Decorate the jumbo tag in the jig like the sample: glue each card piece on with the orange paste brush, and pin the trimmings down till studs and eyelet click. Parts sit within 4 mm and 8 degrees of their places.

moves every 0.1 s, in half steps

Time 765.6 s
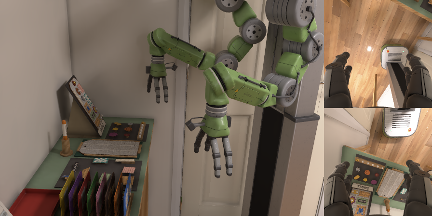C520 R497624629500600500531500405126t518426647i518574647m482574647r482426647e570584622 L540624484500600500469500595126t518574647i518426647m482426647r482574647e598583529

R503500501 L503500501
hold
hold
R500498500 L500498500
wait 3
L503500501
hold
hold
R501496486499496503500t500506500i500494500m500494500r500506500 L489498509500486500500
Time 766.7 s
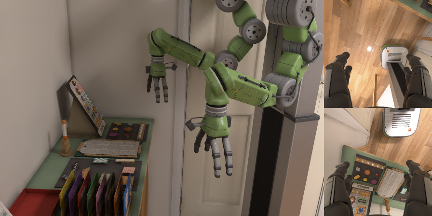C520 R497624628500600500531500405126t518426647i518573647m482573647r482427647e570584622 L540624484500600500468500595126t518574647i518426647m482426647r482574647e598583529

R496492463499490503500t500512500i500489500m500489500r500511500 L471498522500464500500e491498493
R494488436499484505500t500511500i500489500m500489500r500511500e498498501 L458498535500444500500e488490491
R492486416497478507500t500509499i500490499m500490499r500510499e495506503 L449498540500434500500e483492491
R492484405495476508500t500506500i500490500m500490500r500510500e490508503 L447500541501432502500e478502490
R492482400495474508500t500505500i500496500m500496500r500504500e487496501 L446498542499430503500
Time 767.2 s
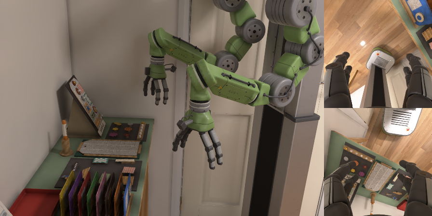C520 R494620609495600498546501411098t518442647i518556647m482556647r482444647e569584623 L528624493500600500425500567126t518574647i518426647m482426647r482574647e594582527

R491482396492474507500t500505500i500496500m500496500r500505500 L448498542499430503500
R491482396492474507500t500500501i500491501m500491501r500509501 L448496542501430502500
R492482397492474507500t500514501i500470498m500470498r500530498 L449498540501430502500e463502492
R493482399492474507500t500501500i500500499m500500499r500500499 L446498539501432502500e462494495
R493482406492476507500t500510499i500493499m500493499r500506499 L446498539501432502500e460494496
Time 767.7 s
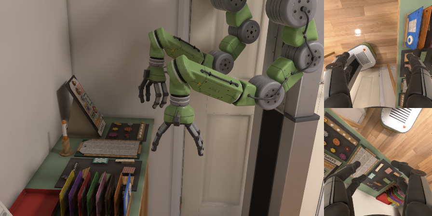C520 R492616583490599492566500424076t518450648i518542647m482542647r482459647e563583620 L514624504500600499401500511126t518574647i518426647m482426647r482574647e585583525

R492484416494478506500t500495499i500515500m500515500r500485500e481500488 L447496541501432502500e457504498
R493486434493482504500 L454496537500440500500e460504499
R496488451495486503500 L465496530501452502500e468500501
R499492470 L479498519501470502500e482494501
R502496487 Le494498501
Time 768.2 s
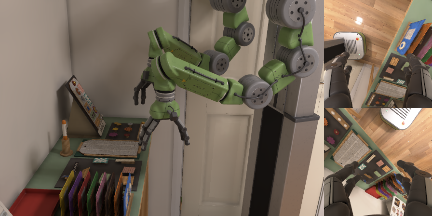C520 R490614569488599488574500433089t518447647i518552647m482552647r482448647e557582616 L504624511501600500405500469126t518574647i518426647m482426647r482574647e577583524

hold
Re496508498 Le500500500
L503498501500500500500
hold
hold
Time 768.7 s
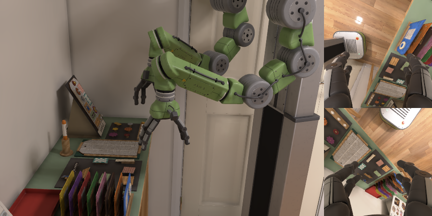C520 R490613569488598487574500433090t518447647i518553647m482553647r482448647e557583616 L504624511500600500405500469126t518574647i518426647m482426647r482574647e577583524

L502500499 B504500495
B513499482
B525497464
L494502501 B537496448
B545495437
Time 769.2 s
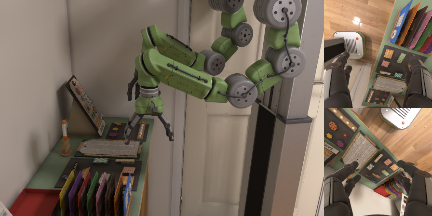C520 R482613577486598488568501426090t518447647i518553647m482553647r482448647e551583618 L491623518499600500402499478126t518574647i518426647m482426647r482574647e563583525

B550494431
B550493431
B545494437
B537495447
B526497462
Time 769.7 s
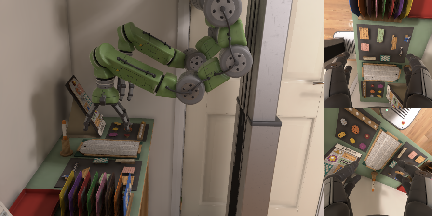C520 R457614603485599492548500412090t518447647i518553647m482553647r482448647e537583625 L451624544501600500400501502126t518574647i518426647m482426647r482574647e528583532

B514498480
hold
hold
hold
hold
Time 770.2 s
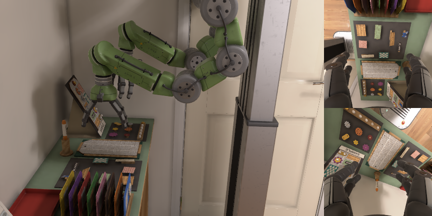C520 R458613606484598492546500411090t518447647i518553647m482553647r482448647e536583627 L451623547500600500400500504126t518574647i518426647m482426647r482574647e523583534

hold
hold
hold
hold
hold
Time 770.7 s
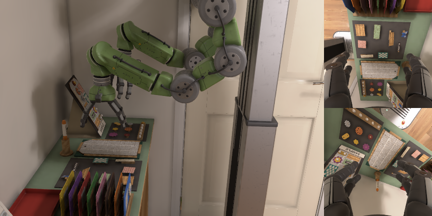C520 R456614606485598492546500411090t518447647i518553647m482553647r482448647e535583626 L449624547500600500400500504126t518574647i518426647m482426647r482574647e522583534

hold
R502500499 L502500499
R500512500e497512499 L500512500e498512501
R500528500e497528499 L500526500e498528501
R501542502e500542500 L501542502e500542500
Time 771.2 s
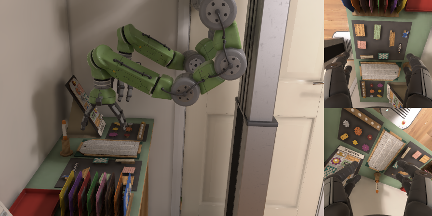C520 R456618606485598492546500411090t518447647i518553647m482553647r482448647e535586626 L449628547500600500400500504126t518574647i518426647m482426647r482574647e522585534

R503550501e501548502 L503552501e500548500
R503554501e503550501 L503554501e500552500
R503552501e500550500 L503552501e500552500
R502548499e498550501 L502546499e498548501
R502546499e497548499 L502546499e500548500
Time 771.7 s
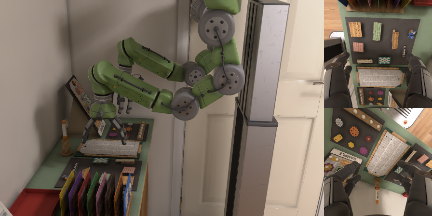C520 R457631606484598492546500411090t518447647i518553647m482553647r482448647e536598627 L450641547500600500400500504126t518574647i518426647m482426647r482574647e522598534

R502540499e497544499 L502540499e498544501
R503530501e497538499 L503530501e497538499
R503514501e497524499 L503516501
Re497508499
hold
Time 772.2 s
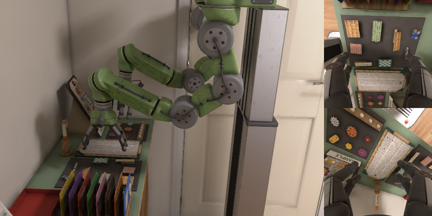C520 R457636606484598492546500411090t518447647i518553647m482553647r482448647e535606626 L450647547500600500400500504126t518574647i518426647m482426647r482574647e522606534

hold
hold
R481504492498496504500t500505500i500498500m500498500r500502500
R459508485497492507500t500510500i500492500m500492500r500508500
R436512478494488510500t500513500i500488500m500488500r500512500
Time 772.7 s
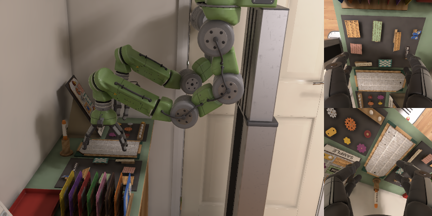C520 R451637604482598490549500413078t518454647i518548647m482548647r482452647e532607626 L450647547500600500400500504126t518574647i518426647m482426647r482574647e522606534

R421514473494486513500t500509500i500488500m500488500r500512500
R413514468490486515500i500488500m500488500r500512500
R414512465490484515500t500502500i500488500m500488500r500512500
R416512464490484515500t500505500i500495500m500495500r500505500
R419510467490484515500i500495500m500495500r500505500
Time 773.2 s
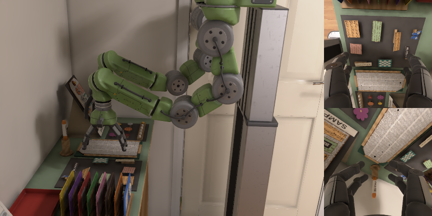C520 R428641595474594480561500421054t518463647i518533647m482533647r482467647e518608623 L450647547500600500400500504126t518574647i518426647m482426647r482574647e522606534

R427510471489486513500t500505500i500497500m500497500
R439508476491490512500t500505500
R452506482493492509500t500503499i500496499m500496499r500504499
R464504487495494508500t500505498i500492498m500492498r500508498
R481500492t500502500i500499500m500499500r500501500
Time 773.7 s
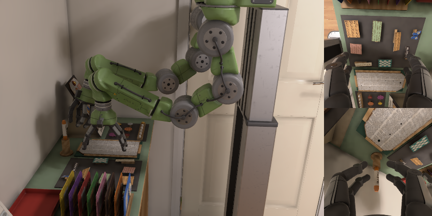C520 R415643590470591472567499426040t518470646i518526646m482526646r482474646e508606622 L450647547500600500400500504126t518574647i518426647m482426647r482574647e522606534

Ri500502501m500502501r500498501
hold
R503500501
hold
hold
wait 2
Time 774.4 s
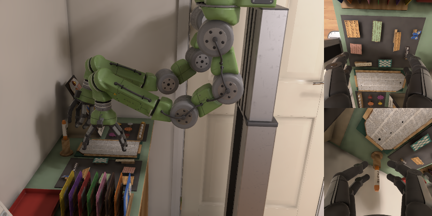C520 R414643590469591472567500426043t518470647i518529647m482529647r482471647e507606622 L450647547500600500400500504126t518574647i518426647m482426647r482574647e522606534

R503498501
L503496501
R504498502
R503498501 L503498501
R503498501
hold
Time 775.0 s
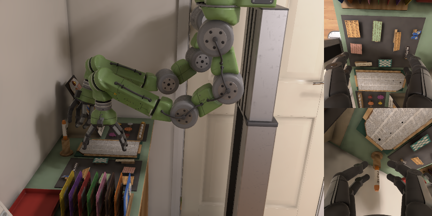C520 R414643590469591472567500426043t518470647i518529647m482529647r482471647e508606622 L450646547500600500400500504126t518574647i518426647m482426647r482574647e522606534

R499500498
R488504491
R474512480
R465516472
R460518468
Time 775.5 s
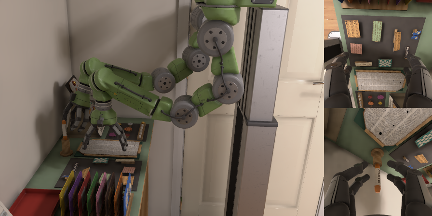C520 R410645586469591471567500426043t518470647i518529647m482529647r482471647e503604620 L450646547500600500400500504126t518574647i518426647m482426647r482574647e522606534

R462514471
R469508475
R475504478
R482502481t500503500i500497500m500497500r500503500
R487500487t500508500i500491500m500491500r500509500
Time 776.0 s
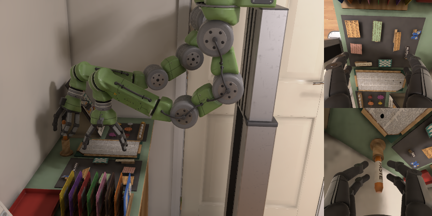C520 R401648580469591472567500426042t518471647i518529647m482529647r482471647e495600616 L450646547500600500400500504126t518574647i518426647m482426647r482574647e523606534

Rt500512500i500488500m500488500r500512500
R499498498t500512500i500487500m500487500r500513500
Rt500509500
Rt500505498i500492497m500492497r500508497
Rt500502500i500497500m500497500r500502500
